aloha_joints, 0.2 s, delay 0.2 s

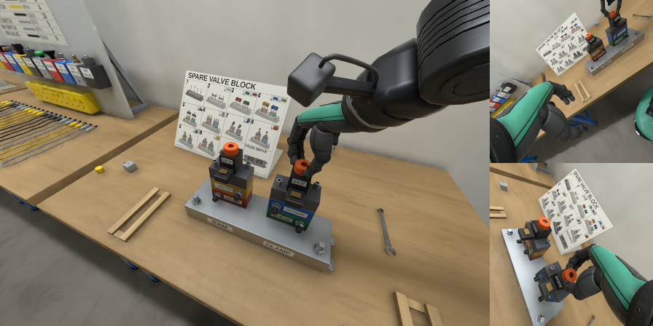R joints 118 66 -76 139 82 -89 66, 406 -148 224, -1 0 -100, 99 11 -1, 23, tips 13 29 124, 23 66 125, 6 68 125, -10 41 57, -21 41 52. L joints 99 124 -40 134 134 -84 -8, 269 329 303, -1 0 -100, -86 50 1, 55, tips 15 -12 124, 24 -81 125, 6 -82 126, -9 -40 66, -22 -39 59. Torso joints 176. Base. Camera 184 -11 428, 75 -10 -65, -11 -99 2
[1.723, 2.170, -0.697, 2.341, 2.332, -1.465, -0.134, 0.57, 0.015, -0.012, 0.124, 0.024, -0.081, 0.125, 0.006, -0.082, 0.126, -0.009, -0.040, 0.066, -0.022, -0.039, 0.059, 2.064, 1.156, -1.332, 2.429, 1.433, -1.554, 1.159, 0.24, 0.013, 0.029, 0.124, 0.023, 0.066, 0.125, 0.006, 0.068, 0.125, -0.010, 0.041, 0.057, -0.021, 0.041, 0.052, 0.176, 0.000, 0.000, 0.000]

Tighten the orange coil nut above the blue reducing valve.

[1.724, 2.171, -0.699, 2.344, 2.332, -1.463, -0.133, 0.57, 0.015, -0.011, 0.124, 0.024, -0.081, 0.125, 0.006, -0.082, 0.125, -0.009, -0.040, 0.065, -0.022, -0.039, 0.059, 2.101, 1.063, -1.369, 2.418, 1.392, -1.700, 1.398, 0.24, 0.013, 0.028, 0.124, 0.023, 0.067, 0.125, 0.005, 0.069, 0.125, -0.010, 0.041, 0.057, -0.021, 0.041, 0.052, 0.176, 0.000, 0.000, -0.001]
